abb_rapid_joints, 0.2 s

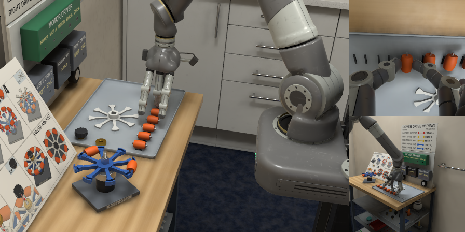R joints 31 28 -8 112 -2 50 -146, 460 -278 836, 1 8 -100, 6 99 8, 16, tips 0 -21 176, 30 114 165, 0 19 177, -30 114 165. Torso joints 680. Camera 221 1160 1640, 12 -85 -51, -99 -16 5
MoveAbsJ [30.6,28.3,-7.9,112.2,-1.7,50.1,-145.9], vmax, fine, tool0;
g_MoveTo 16.4;
Set_thumb [0.0,-21.1,175.7];
Set_index [30.3,114.2,165.5];
Set_middle [0.0,18.5,177.4];
Set_ring [-30.3,114.3,164.7];
Set_torso [680.4];

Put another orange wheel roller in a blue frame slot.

MoveAbsJ [30.0,25.6,-8.2,111.9,-3.5,53.5,-145.7], vmax, fine, tool0;
g_MoveTo 1.5;
Set_thumb [0.0,-9.6,171.7];
Set_index [30.3,106.2,170.5];
Set_middle [0.0,3.2,171.2];
Set_ring [-30.3,106.3,169.7];
